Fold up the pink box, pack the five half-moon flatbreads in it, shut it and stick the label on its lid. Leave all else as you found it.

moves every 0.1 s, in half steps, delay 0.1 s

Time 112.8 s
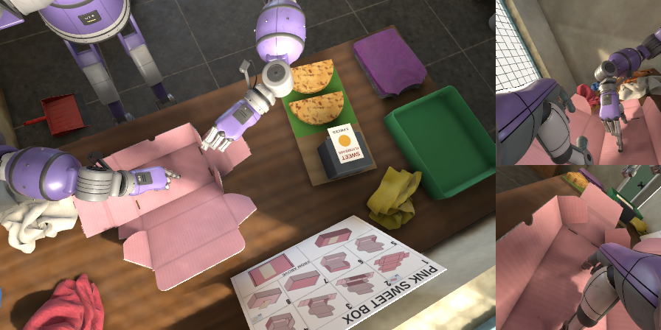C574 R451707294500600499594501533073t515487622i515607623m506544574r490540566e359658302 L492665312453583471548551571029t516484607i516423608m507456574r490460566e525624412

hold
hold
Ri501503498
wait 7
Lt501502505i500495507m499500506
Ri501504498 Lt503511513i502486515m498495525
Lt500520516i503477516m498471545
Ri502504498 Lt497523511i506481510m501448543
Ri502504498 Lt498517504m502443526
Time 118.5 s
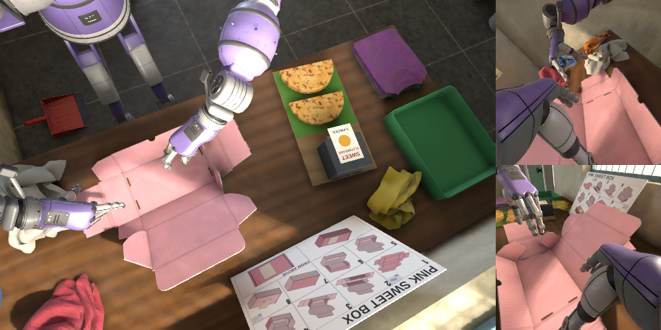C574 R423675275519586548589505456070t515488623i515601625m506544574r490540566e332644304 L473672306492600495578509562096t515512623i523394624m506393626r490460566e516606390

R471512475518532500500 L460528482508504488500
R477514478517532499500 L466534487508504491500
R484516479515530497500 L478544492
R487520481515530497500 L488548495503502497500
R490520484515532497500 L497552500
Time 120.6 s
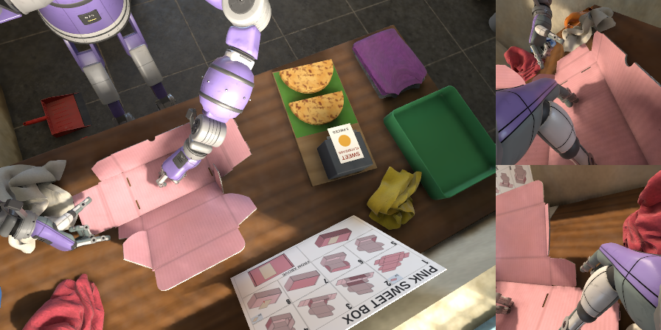C574 R416695264558565549544526414070t515488623i515601625m506544574r490540566e323649311 L466707303498600497580503560096t515514622i523394624m507394624r490460566e511623375

Lm497498503
hold
Lt500497501
Lt500497501
Lt501496501m497498502
Lm496497502
hold
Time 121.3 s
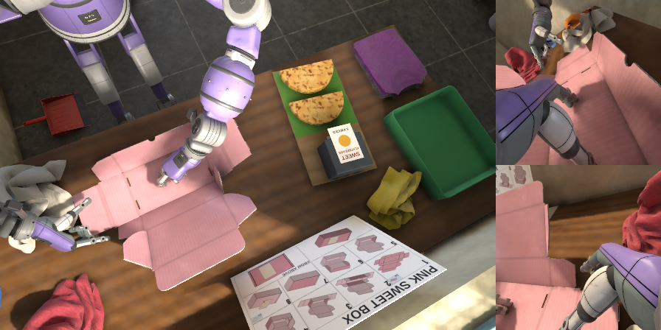C574 R416695263558565549544526414070t515488623i515601625m506544574r490540566e323649311 L466706303498600497580504560096t515513623i523394624m507394625r490460566e511623375

hold
hold
Lt501496501
hold
Lt501495501
hold
Lm496497501
hold
hold
Lm495498501
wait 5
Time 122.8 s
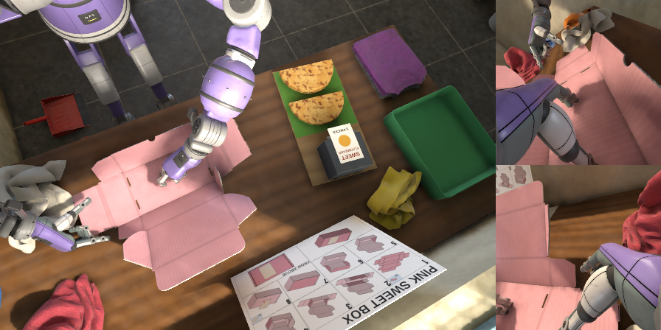C574 R416695263558565549544526414070t515488623i515601625m506544574r490540566e323649311 L466706303498600497581503559096t515512623i523394624m506393625r490460566e511623375

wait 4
Lm496499501
hold
hold
R518526489 Lm496499502
R536544483
R552538497
R552514519
R530484536 Lt502496500
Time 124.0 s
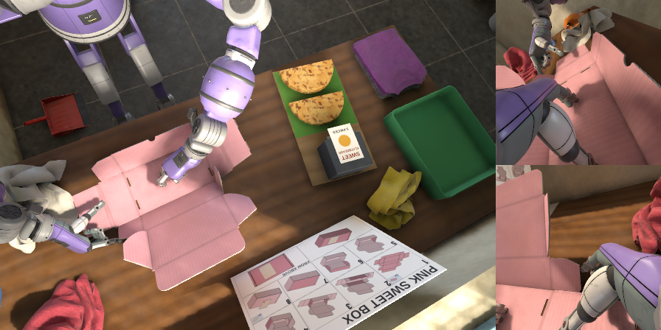C574 R426701264558565549544526414070t515488623i515601625m506544574r490540566e330653309 L466706303498600497581503559096t515512623i523394624m506393625r490460566e511623375

R505462544i500505498
R498454548i500506498
R507458551i500506498 Lt502495501m496500502
R532470546i501505498e495484496 Lt501496501
R554484536e524498484
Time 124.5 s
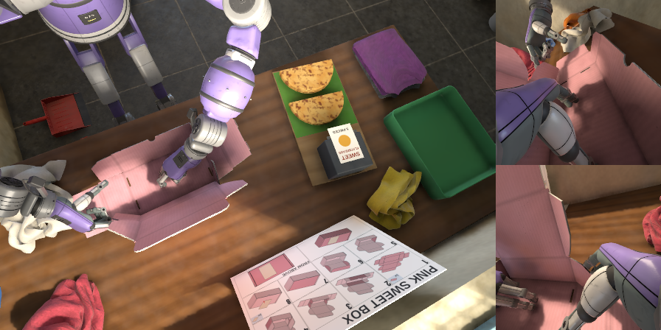C574 R429690278558565548543526413073t515488623i514608623m506544574r490540566e324648310 L466706303498600497581503559096t515513622i523394624m506393625r490460566e511623375

R568502522e544514480
R569520509
R563540494 Lm496499502
R545544475
R504508480
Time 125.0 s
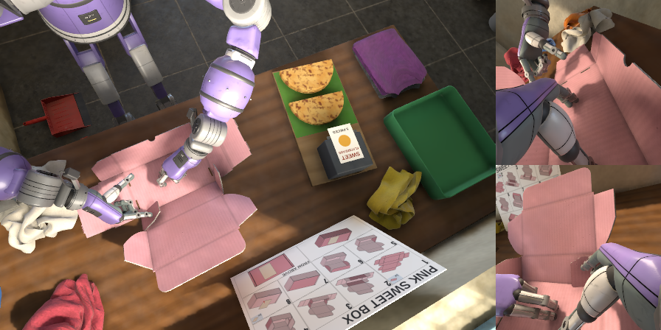C574 R445695279558565549544526414071t515488623i516604624m506544574r490540566e337653306 L466706303498600497581503559096t515513622i523394624m506394625r490460566e511623375

R464468490
R439456488i500505498
R434466478i500504499
R435476468i500502499
R435482465500500500500
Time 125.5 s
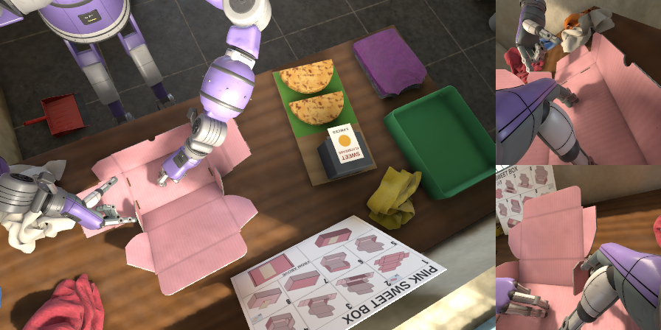C574 R430686275558565549544525414072t515488623i516606624m506544574r490540566e325647309 L466706303498600497581503559096t515512622i523394624m506394625r490460566e511623375

R451492490487500497500i499500500
R469500518474500493500
R475502532468502494500
R476502534468502494500
R474502536468500494500i500499500
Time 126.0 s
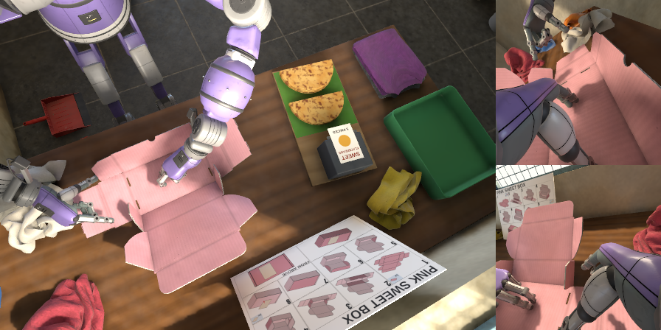C574 R420685279562572532543503410072t515488623i515606623m506544574r490540566e312642317 L466706303498600497581503559096t515512622i523394624m506394625r490460566e511623375

R476502534470500492500
R477502533470502492500
R480502533471502494500
R481502531473500495500
R480504530474500493500 Lt502496501
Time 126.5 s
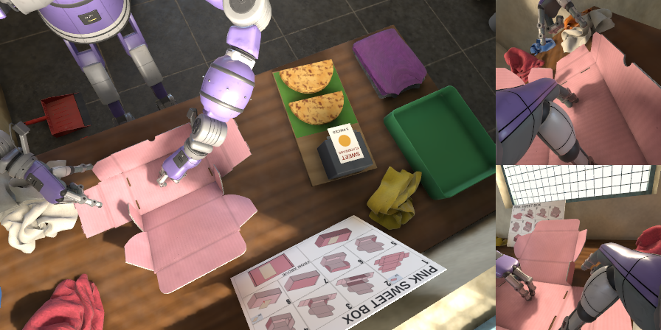C574 R414685288566574510542475413072t515488623i515605623m506544574r490540566e303637326 L466706303498600497581503559096t515512622i523394624m506394625r490460566e511623375

R481504526474502493500
R479504527473500495500
R481504528473500495500 Lm496499501
R484508528471500494500
R490516521471500491500
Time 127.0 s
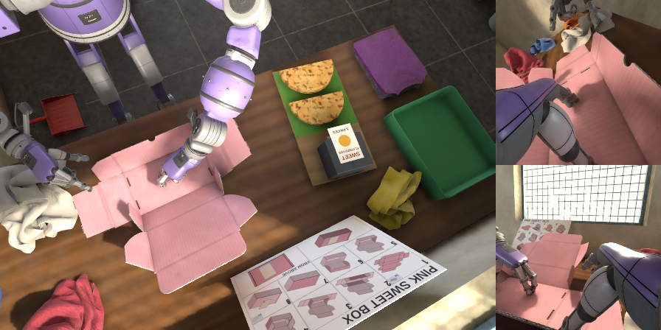C574 R408685296570571490539451422072t515488623i515605623m506544574r490540566e299632330 L466706303498600497581503559096t515512622i523394624m506394625r490460566e511623375

R513538498480500493500e502572513
R536556470
R543530453
R543484450
R546466455
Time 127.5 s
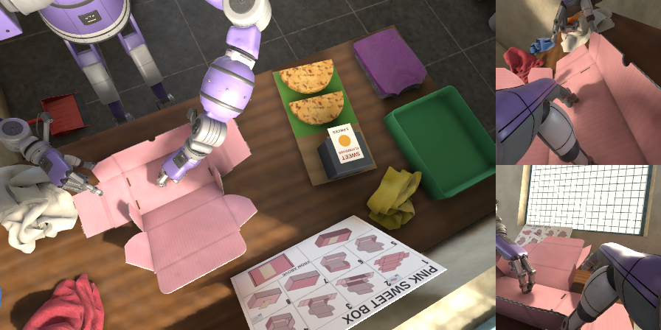C574 R416691289572567484537443427072t515487623i515605623m506544574r490540566e303651331 L466706303498600497581503559096t515512622i523394624m506393625r490460566e511623375

R554468465
R563476485
R566484509t501503501
R561500531502500501500t503503501e542536478
R552514544504500501500t504503501e539538489
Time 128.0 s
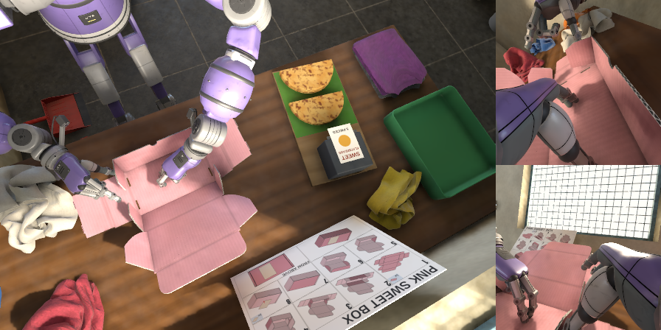C574 R432685289572568485538443427072t512487622i515605623m506544574r490540566e314659323 L466706303498600497581503559096t515512622i523394624m506393625r490460566e511623375

R528528553e522536505 Lt501496501m496499502
R507532553t504501500
R490506512t503499500
R479472466498500499500 Lm497499502
R463458447497500500500t501497499
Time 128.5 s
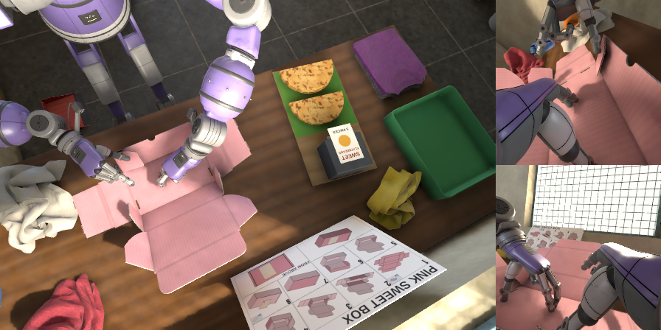C574 R433686295572568485538443427070t517490623i515605623m506544574r490540566e314661324 L466706303498600497581503559096t515512622i523394624m506393625r490460566e511623375

R451462453498500499500t499498499
R439468461t498499500
R437478469
R457488482
R487498491
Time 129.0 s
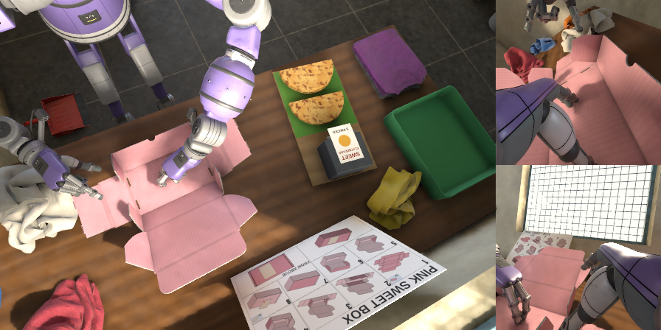C574 R418678287573567484537443427072t515488623i515605623m506544574r490540566e303644327 L466706303498600497581503559096t515512622i523394624m506394625r490460566e511623375

R500502494
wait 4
R501504496
hold
hold
hold
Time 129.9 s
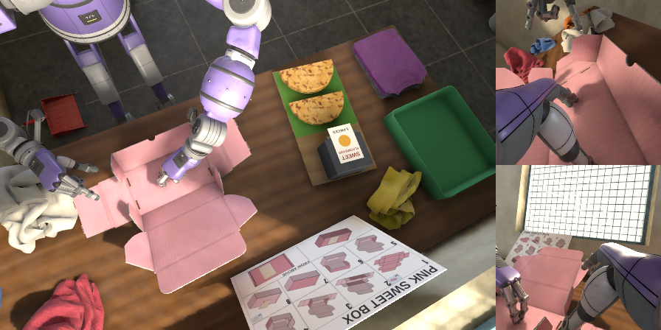C574 R418678287573567484537443427071t515488623i515605623m506544574r490540566e303644328 L466706303498600497581503559096t515512622i523394624m506394625r490460566e511623375

hold
hold
Lm496500502
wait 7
Rt503502501m500500501
Rt530521502i503511496m499501515r500499505
Rt555551491i506525486m498524543r499506530
Rt556578471i509532479m497576546r495544553
Rt522589454i509526478m499606512r494590537
Rt487571459m500586485r494593505
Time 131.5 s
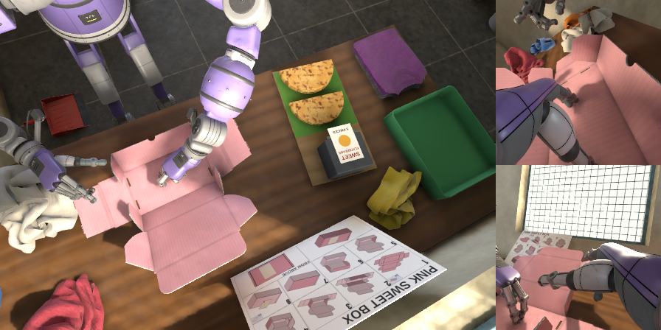C574 R418678287573567484537443427046t580562599i524635606m503611626r488580621e303644328 L466706303498600497581503559096t515512622i523394624m506394625r490460566e511623375

Rr495560482
Rt484515491m501511490
Rt492505498r499509492
Rr500506494
Rr500505495
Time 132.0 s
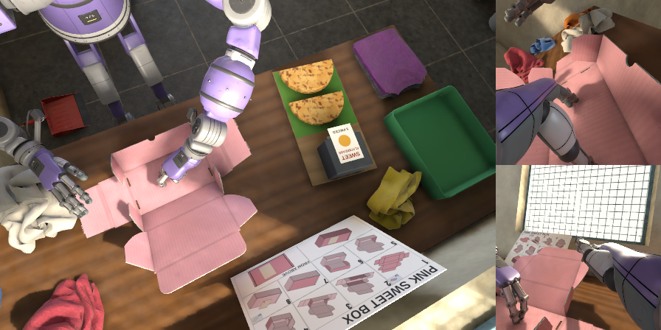C574 R418678287573567484537443427028t556603575i526640601m505654602r482643600e303644328 L466706303498600497581503559096t515512622i523394624m506394625r490460566e511623375

hold
Rt500500499 Lt500496501
Rt501500499
Rt500500499
R508510494495490503500
R513520490489476507500 Lt501495501m496499502
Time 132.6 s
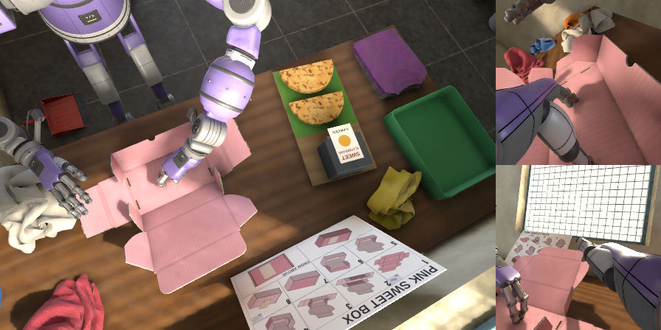C574 R419679287572567485540442429028t555604574i526640601m505654602r483645597e304645327 L466706303498600497580503559096t515512622i523394624m506394625r490460566e511623375

R516524490489468507500
R516522490489468507500
R515520492488470508500
R515522492488468508500
R515522489489468507500
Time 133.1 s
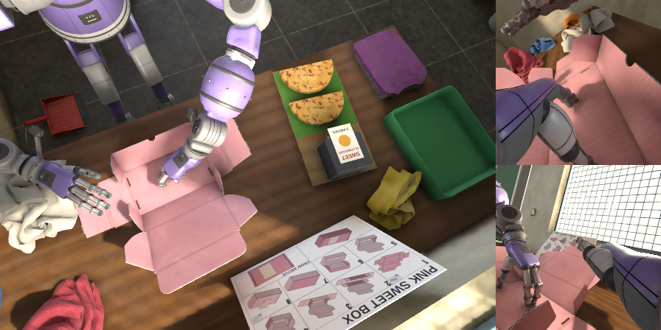C574 R423685286570572499563438453028t555604574i526640601m505654602r483645597e308650325 L466706303498600497581503559096t515512622i523394624m506393625r490460566e511623375

R515524489493468505500e528538489 Lt501495501
R516524485495466503500
R516526482497466503500 Lm497500501
R515522479502466501500
R517526477504464501500
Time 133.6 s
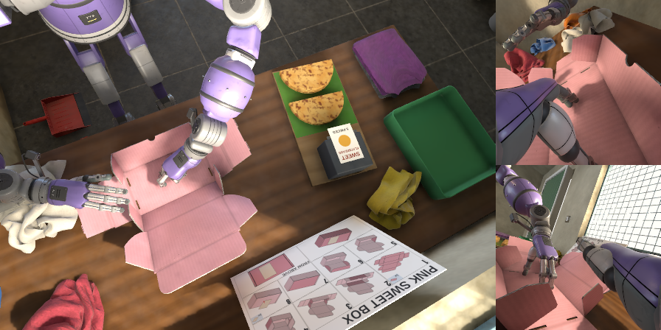C574 R427691283565574517575438478028t555604574i526640601m505653602r483645597e318661320 L466706303498600497581503559096t515512622i523394624m506393625r490460566e511623375

R518526476506466502500
R522528474507468501500
R537538463516474503500
R550548451525484505500
R540546463520492504500
